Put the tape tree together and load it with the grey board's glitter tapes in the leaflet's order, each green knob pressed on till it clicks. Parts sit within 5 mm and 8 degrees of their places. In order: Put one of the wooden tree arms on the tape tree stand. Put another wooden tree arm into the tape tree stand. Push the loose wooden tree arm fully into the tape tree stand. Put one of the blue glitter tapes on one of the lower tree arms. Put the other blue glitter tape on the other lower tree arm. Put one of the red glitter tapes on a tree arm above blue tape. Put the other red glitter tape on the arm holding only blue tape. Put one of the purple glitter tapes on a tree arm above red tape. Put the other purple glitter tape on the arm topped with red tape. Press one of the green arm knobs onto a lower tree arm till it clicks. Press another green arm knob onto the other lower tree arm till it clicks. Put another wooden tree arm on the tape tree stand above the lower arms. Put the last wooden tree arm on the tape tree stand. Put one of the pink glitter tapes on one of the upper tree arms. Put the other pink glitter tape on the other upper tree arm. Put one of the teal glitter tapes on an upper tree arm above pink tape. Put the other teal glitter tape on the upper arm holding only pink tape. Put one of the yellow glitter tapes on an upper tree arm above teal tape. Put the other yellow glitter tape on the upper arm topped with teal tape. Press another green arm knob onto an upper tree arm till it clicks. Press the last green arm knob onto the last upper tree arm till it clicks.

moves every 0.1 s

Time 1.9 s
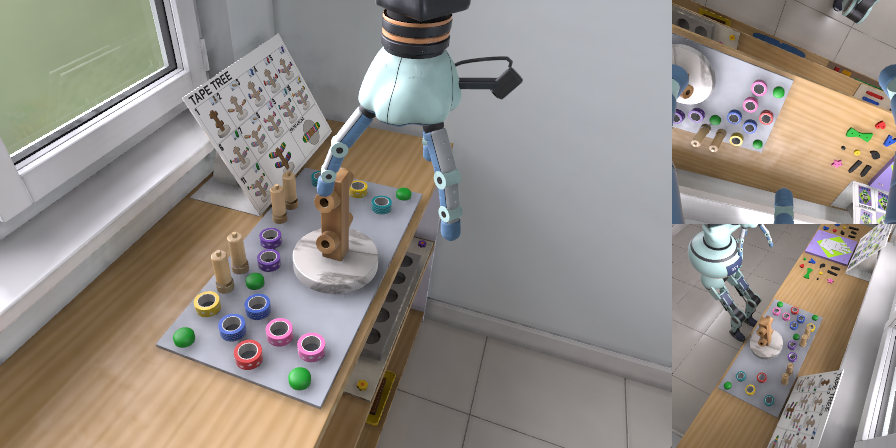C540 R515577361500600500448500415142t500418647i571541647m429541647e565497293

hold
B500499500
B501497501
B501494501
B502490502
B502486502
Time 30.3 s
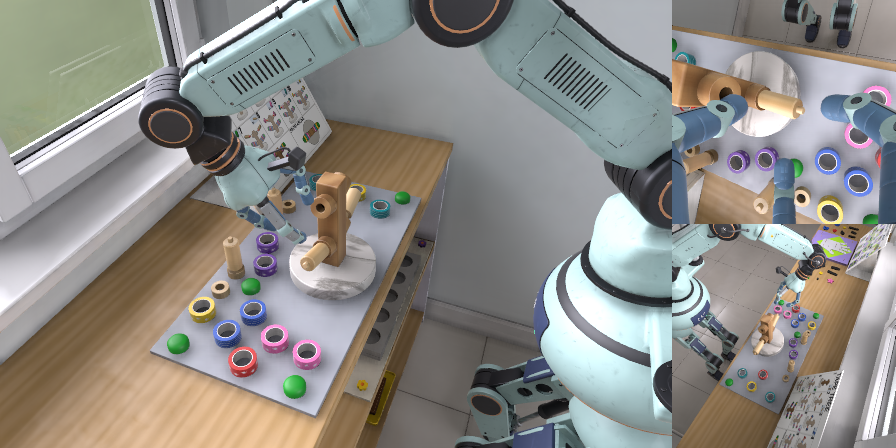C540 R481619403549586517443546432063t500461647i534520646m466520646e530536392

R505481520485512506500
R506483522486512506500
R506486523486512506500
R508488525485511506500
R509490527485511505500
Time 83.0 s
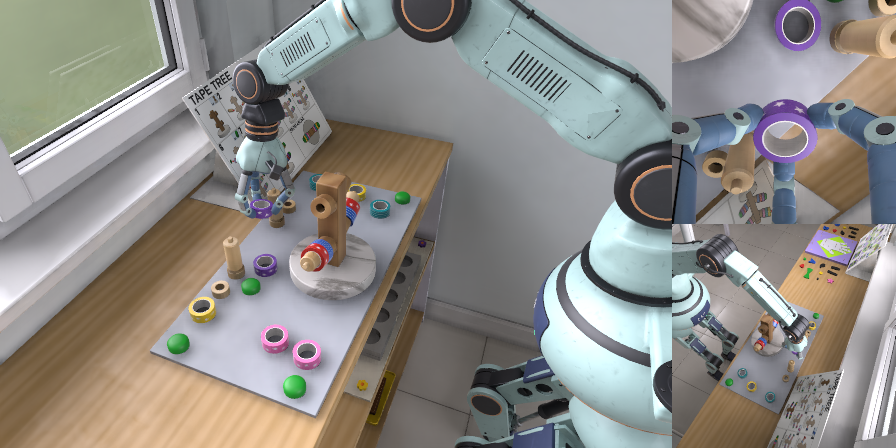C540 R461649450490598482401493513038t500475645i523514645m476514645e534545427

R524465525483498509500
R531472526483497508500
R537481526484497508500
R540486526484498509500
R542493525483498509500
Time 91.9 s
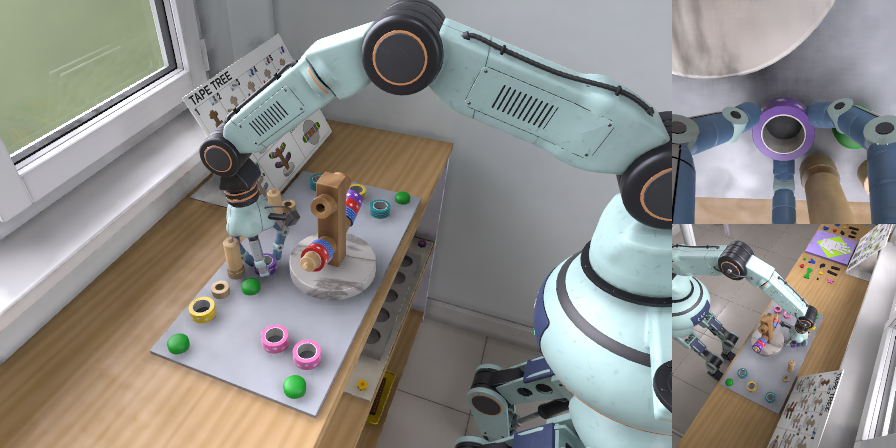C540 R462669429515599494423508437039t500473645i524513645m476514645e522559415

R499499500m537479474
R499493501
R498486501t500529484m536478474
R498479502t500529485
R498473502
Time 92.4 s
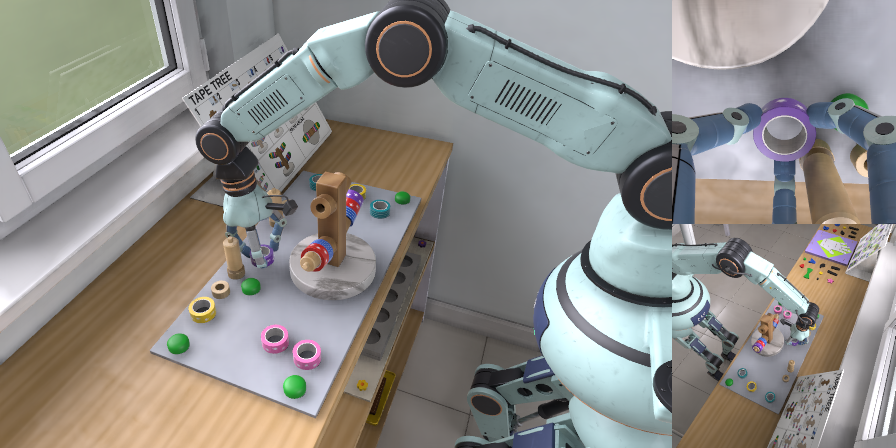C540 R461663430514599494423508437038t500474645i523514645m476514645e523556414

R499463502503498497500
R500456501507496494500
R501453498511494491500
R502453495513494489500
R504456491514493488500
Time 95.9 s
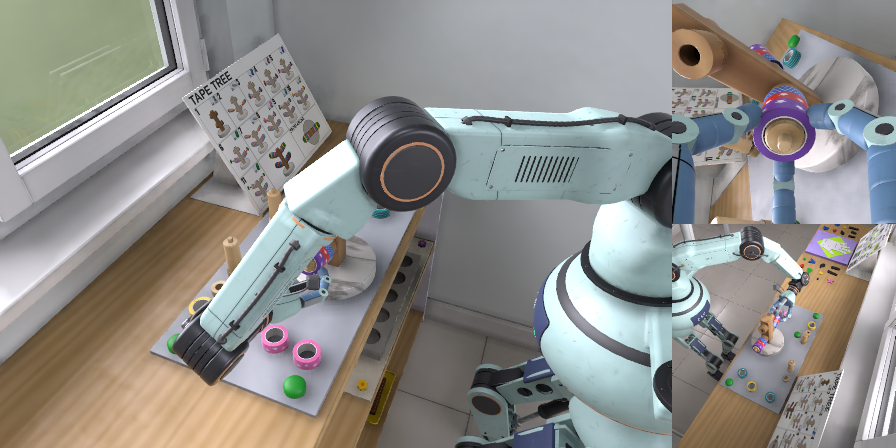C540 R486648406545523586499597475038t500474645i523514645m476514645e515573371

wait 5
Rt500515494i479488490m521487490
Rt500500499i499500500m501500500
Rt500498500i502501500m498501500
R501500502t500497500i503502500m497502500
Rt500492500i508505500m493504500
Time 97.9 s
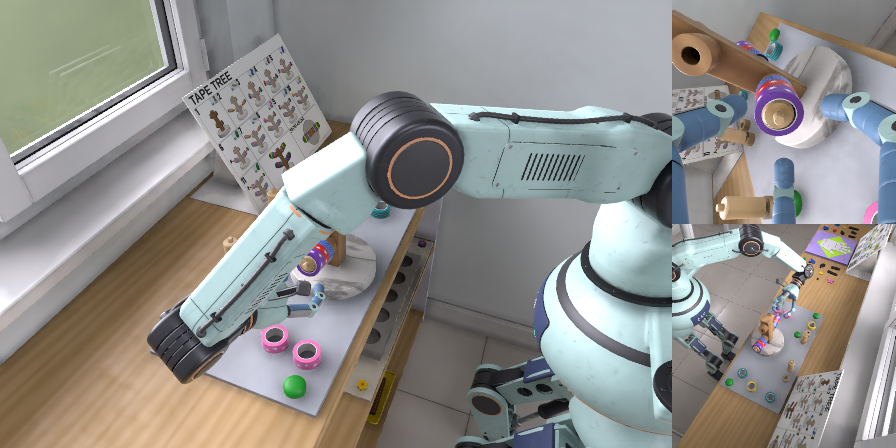C540 R482646396547537580486593466063t500461647i534520647m466520647e517569368

R496499482489508512500
R497501483489508512500
R498503483489507512500
R498504482489507513500
R498504481488508513500
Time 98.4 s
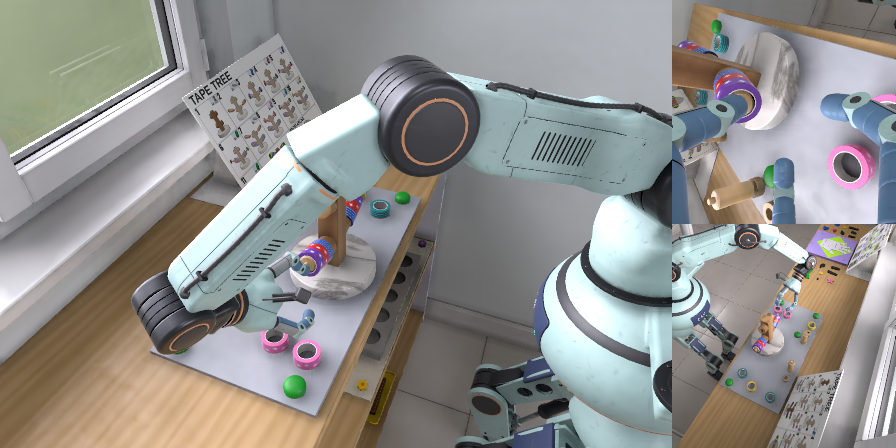C540 R481647386545562564460578452063t500461647i534519647m466520647e519559369

R499505482488508512500
R499506483489508512500
R500507483489507513500
R500507483489507513500
R500507484488508512500
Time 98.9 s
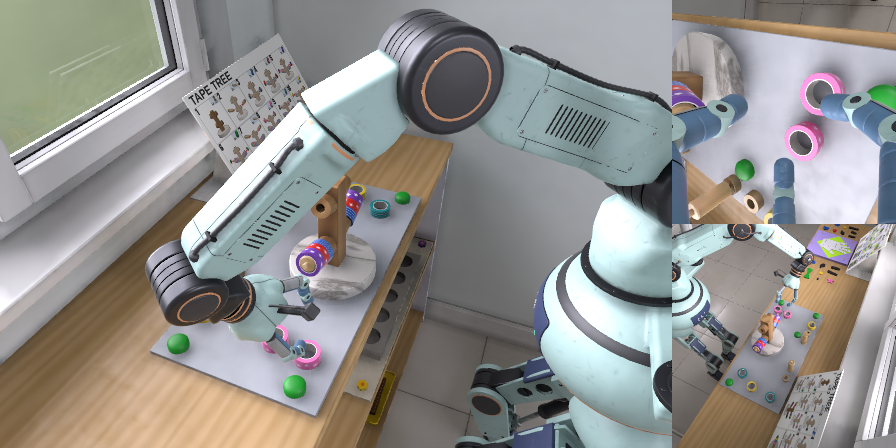C540 R480651376536583543437555445063t500461647i534519647m466520647e523549372

R500507485488508512500
R501507485489507512500
R501508485489507513500
R501508486488507513500
R502508487488507512500
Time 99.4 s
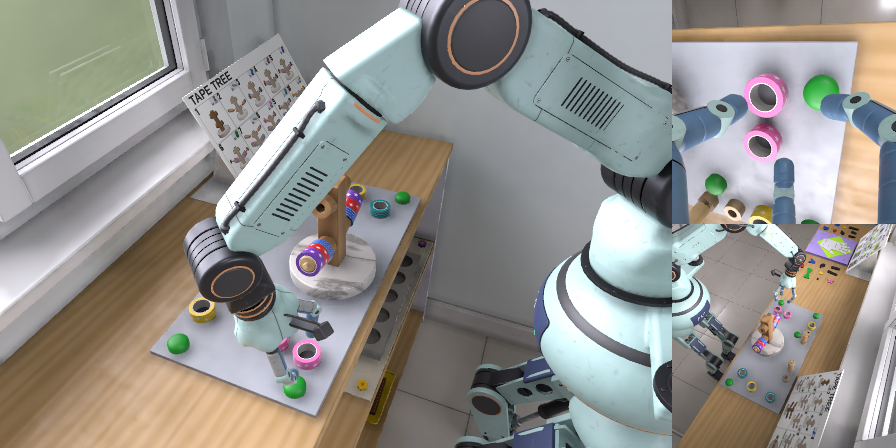C540 R480656367519596520420527447063t500461647i534519647m466520647e529539375

R502507489489507512500
R501506491490507511500
R501504494491506510500
R501502497493504508500
R500501498495503505500
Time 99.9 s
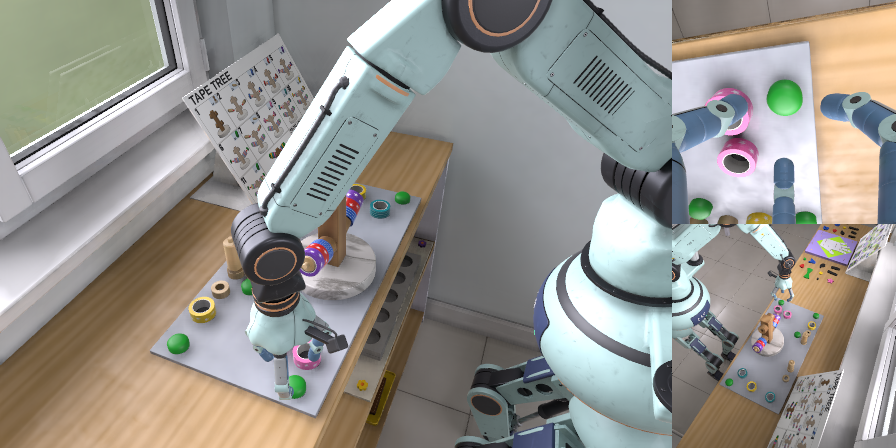C540 R480659362502600502412502453063t500461647i534519647m466520647e533532379

R500501499
R500500500
hold
hold
R501507501t500504499i496498499m504498499
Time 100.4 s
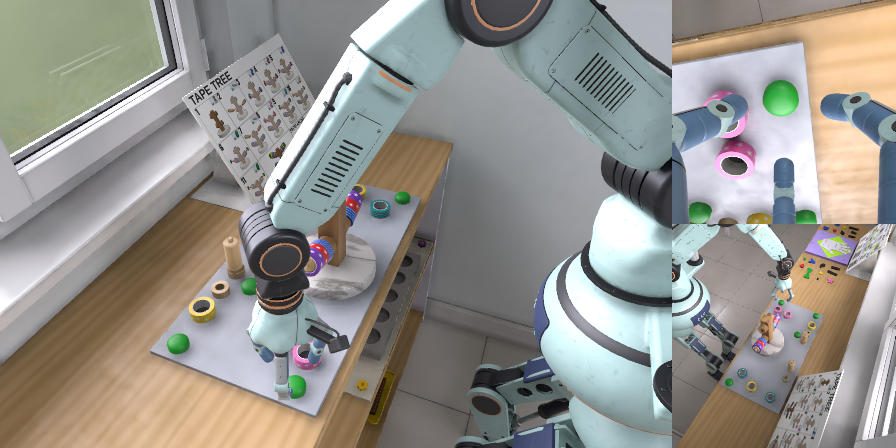C540 R480659362500600500411500455063t500461647i534519647m466520647e534531379

R502514501t500513497i485491496m515491496
R503520501t500505499i494497499m505497499
R503522501t500513496i484491494m516491495
R501520501t500495501i506504502m495503502
R500516500
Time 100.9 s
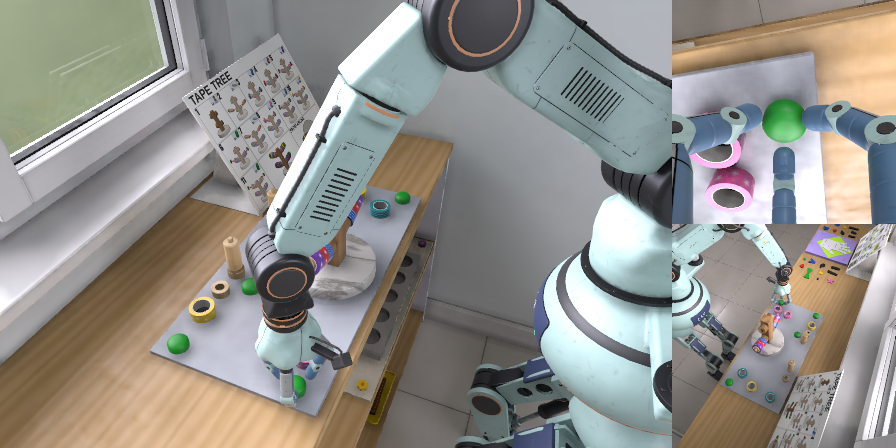C540 R481670362500600500411500455040t500471645i523513644m477513644e529537379

R500509500
Rm495503501
Rt500499501
R500501500m496502501
Rt500505500i497498501m503498501
Rt500512500i491495501m509495501
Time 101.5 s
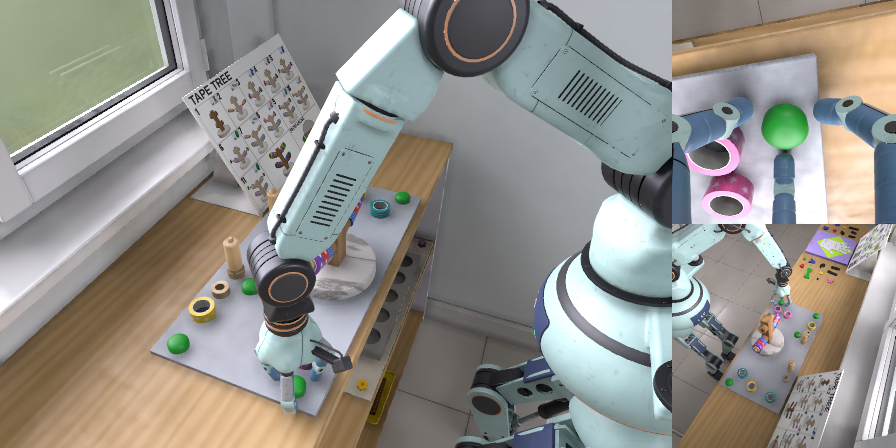C540 R481671362500600500411500455050t500467647i529516646m471517646e529538378

R500500500t500512500
R500495500t500512500i489494500m511494500
R500489500501499499500t500507497i491494496m509495496
R500485500504497496500t500518491i476486486m524486486
R499485500508494492500t500528483i465479473m535479473
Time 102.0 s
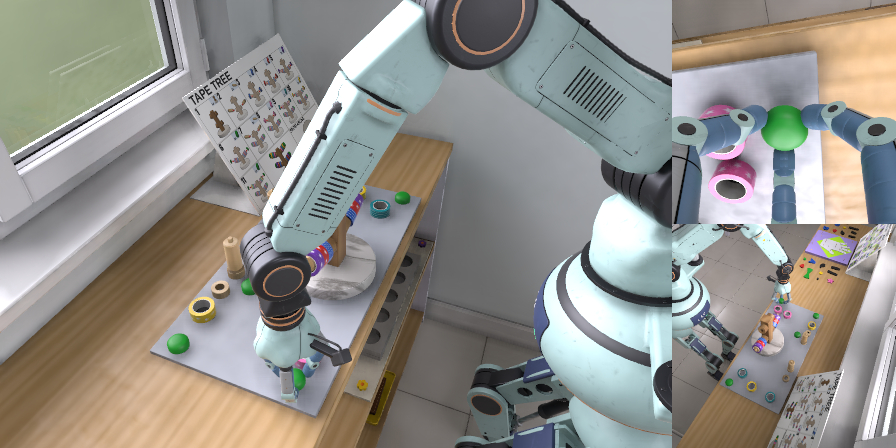C540 R482666362504600504412505452029t500478646i519511646m480512646e530536378

R498484502511492489500t500530482i464480472m536479472
R498485504512492488500t500530481i465480472m536479471
R498484507513491487500
R498484510513491487500t500530482i466479473m537479471
R499486512512491487500t500529483
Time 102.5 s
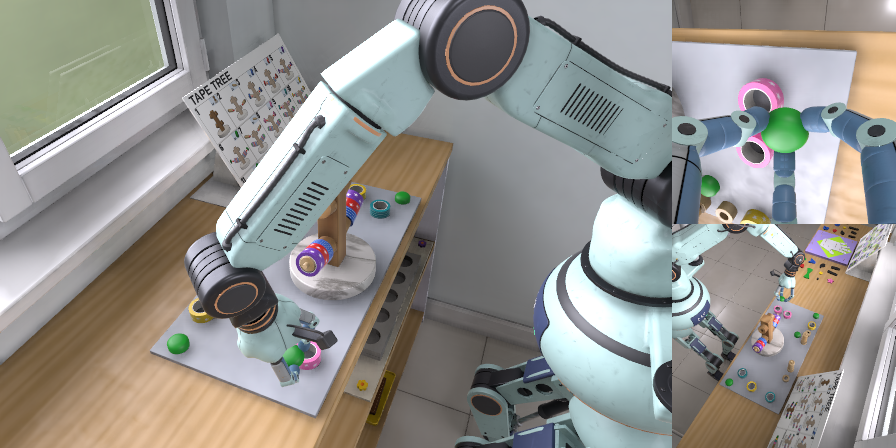C540 R481657367523593528426536443028t500479645i518512645m480512646e527541373

R499486513512491487500
R498487514513491488500
R498489515513492488500
R499490516513491487500
R499491516512491487500
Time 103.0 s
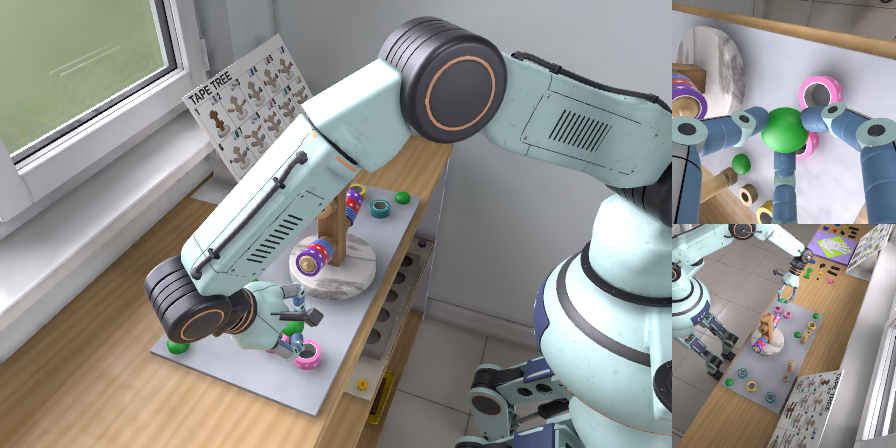C540 R481650376537577552447564444028t500479645i519511645m481512646e523551369

R499492516512491488500
R500493517513491488500
R500493517513491487500
R499494517513491487500
R499495516513491487500
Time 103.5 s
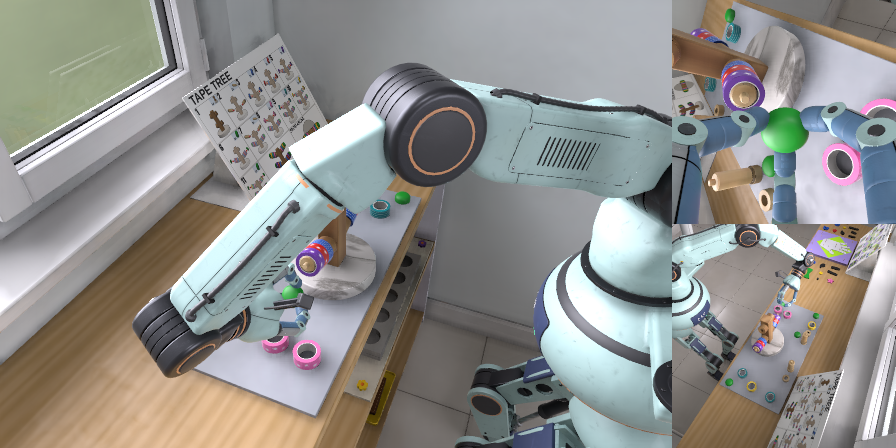C540 R480646385541553574473585454028t500479645i519511645m481512646e520561366

R500496515512491488500m536477471
R500497514512491489500
R500498511511492489500
R500499507509494491500
R500500503506496494500
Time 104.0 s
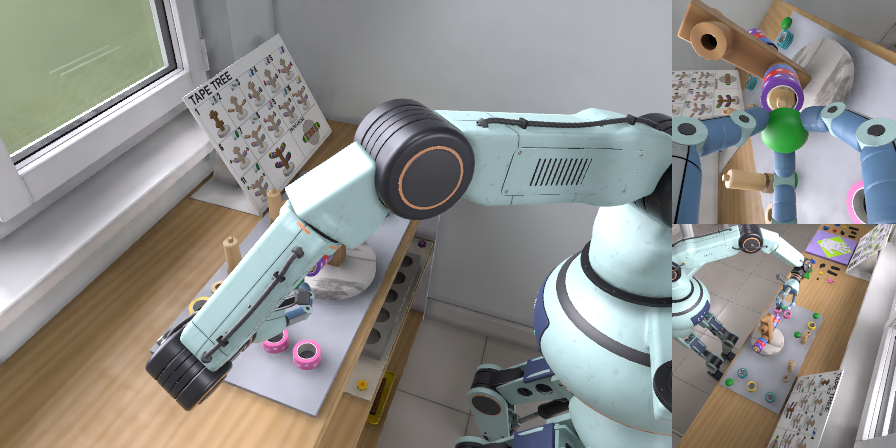C540 R480643392538530587495595469028t500479645i518511645m480512646e518570363

R500500501503498497500
R500500500502499499500
hold
hold
R505503509499498501500
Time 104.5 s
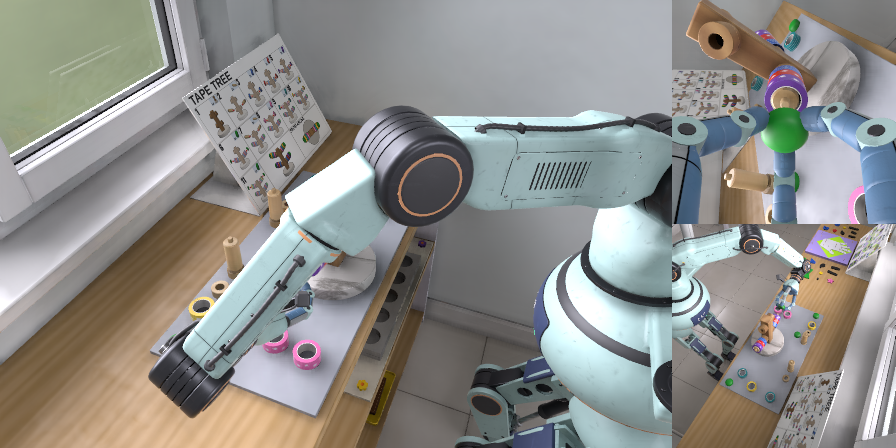C540 R480644392537528589497596471028t500479645i518511645m480512646e518572363

R510506517499497501500
R510505518499498501500
R506504514
R504503511
R503503508
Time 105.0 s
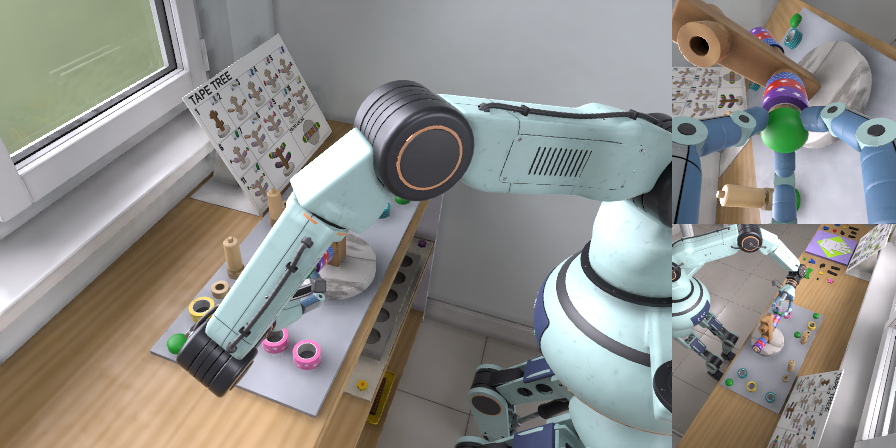C540 R484646400535529589497595470028t500479645i518511645m480512646e518566367

hold
R501500502
hold
R500500500
Ri466479474m536477470
R501501502
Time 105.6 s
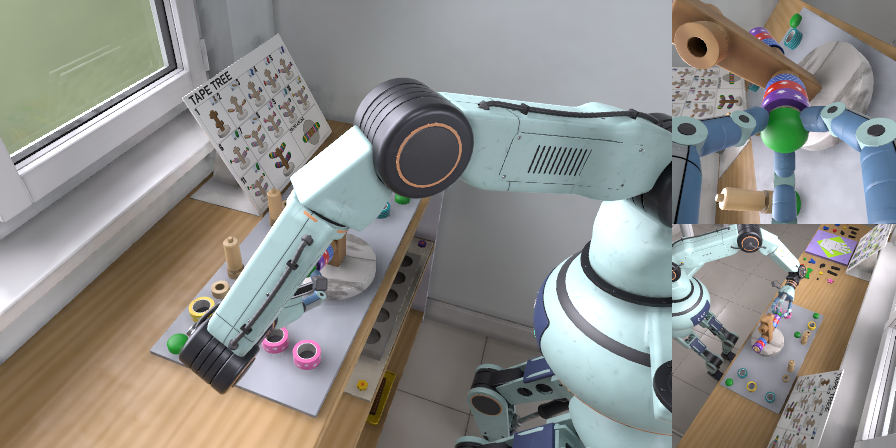C540 R484646401535529589497595470028t500479645i518511645m480512645e518566367

R502501504
R502502506
R502502506
hold
hold
Rt500516493i481488490m520486489
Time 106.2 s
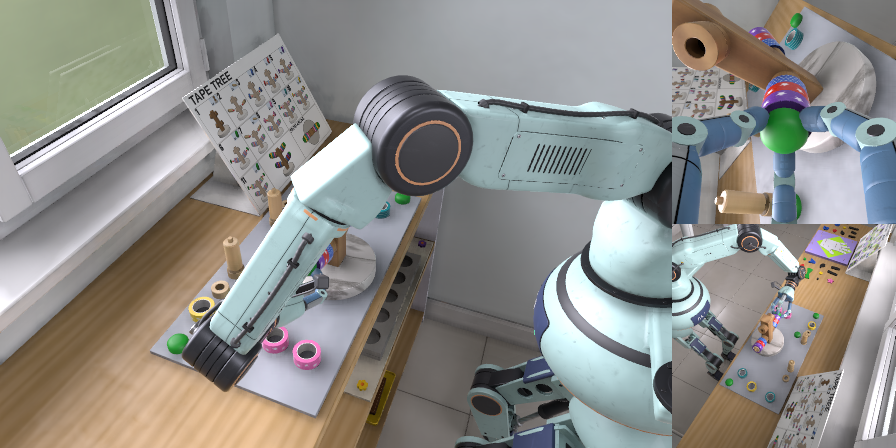C540 R484647402534529589497595470028t500479645i518511645m480512645e518565368

Rt500501500i499500500m501500500
Rt500498500i502501500m498501500
Rt500497500i503502500m497502500
Rt500490500i510506501m491505500
R502501504t500483500i516510502m486508501
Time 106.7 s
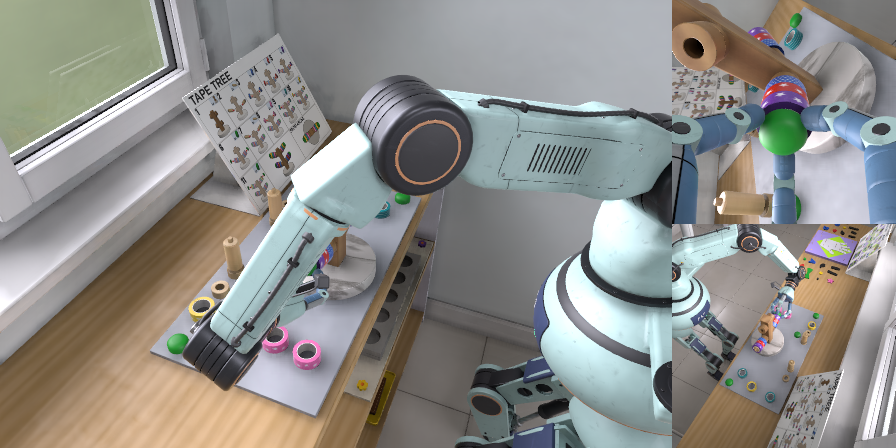C540 R485647402534529589497595470035t500474646i520512644m478513645e518565368

Rt500486501i519511503m484509502
Rt500493501i520511503m492504501
Ri506503501m498501501
Rt500501500i498499500m502499500
R498499495i495497500
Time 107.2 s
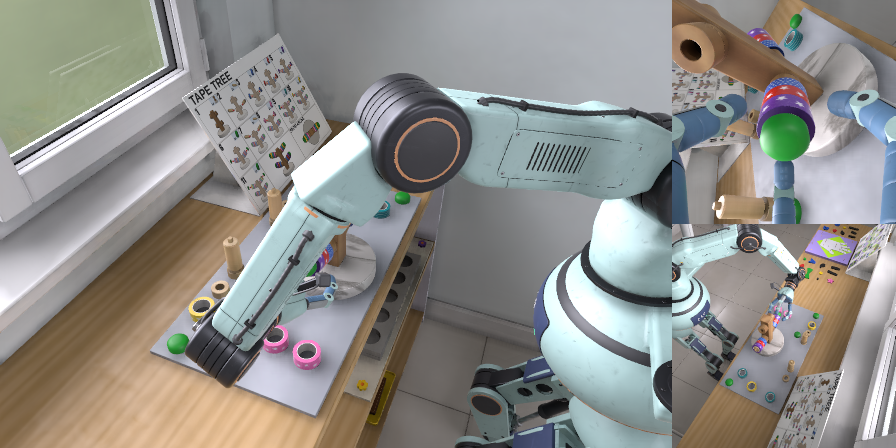C540 R485647403535529589497595470066t500461647i538522647m465520647e518565369

R495496488
R493494484498501502500
R492495485494503505500
R491495487490506508500
R490496488488507510500
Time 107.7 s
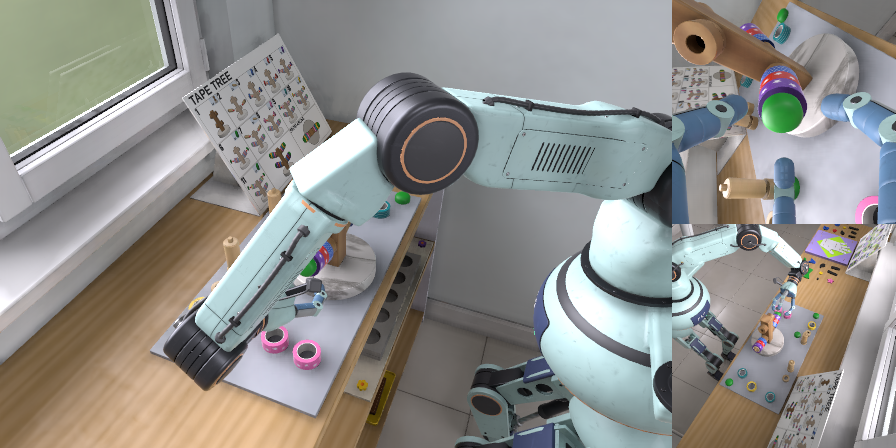C540 R482645396537539585489592463063t500461646i534520647m466520647e519563367

R487497488487507511500
R485499488487508511500
R483500489487508512500
R481501491487507511500
R479502492486507511500
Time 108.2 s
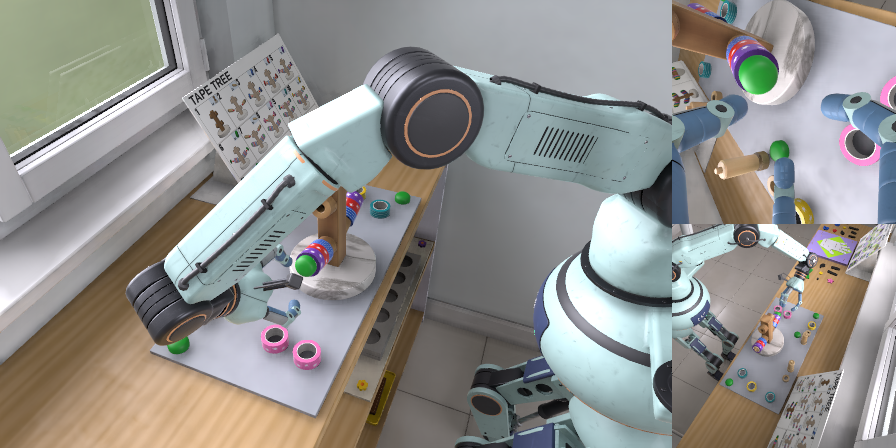C540 R473645389536565567465576446063t500461646i534520647m466520647e520558370

R477503492486508511500
R475505493487508512500
R474507494487507512500
R472507495487507511500
R471508496487508511500
